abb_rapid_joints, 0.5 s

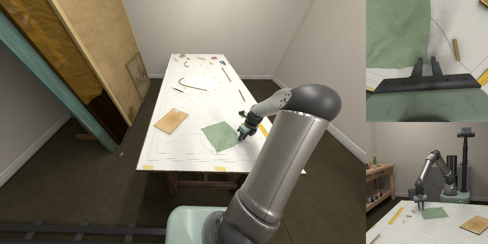R joints 33 35 10 102 -6 46 -46, 510 -213 13, -1 4 -100, 44 -90 -4, 22. Torso joints 383. Camera 14 152 638, 71 2 -70, 3 -100 0
MoveAbsJ [33.0,34.5,10.4,101.6,-5.8,46.2,-46.3], vmax, fine, tool0;
g_MoveTo 22.4;
Set_torso [383.5];

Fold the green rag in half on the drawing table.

MoveAbsJ [32.6,34.2,10.4,102.5,-5.8,45.6,-45.9], vmax, fine, tool0;
g_MoveTo 8.3;
